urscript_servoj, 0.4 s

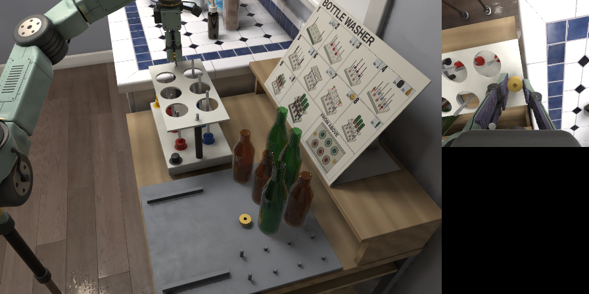R joints -78 107 78 66 -101 -108 -162, 662 410 1018, -1 0 -100, 17 99 0, 28. Torso joints 615. Base. Camera 526 -566 1582, 20 68 -70, 96 -27 1
servoj([-1.3597, 1.8685, 1.3528, 1.1507, -1.7649, -1.8905, -2.8282])
rq_move(196)
set_torso([0.615])
set_base([0.000, 0.000, 0.0000])

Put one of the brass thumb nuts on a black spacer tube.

servoj([-1.3645, 1.8518, 1.3567, 1.1678, -1.7548, -1.8777, -2.8354])
rq_move(208)
set_base([0.000, 0.000, -0.0001])
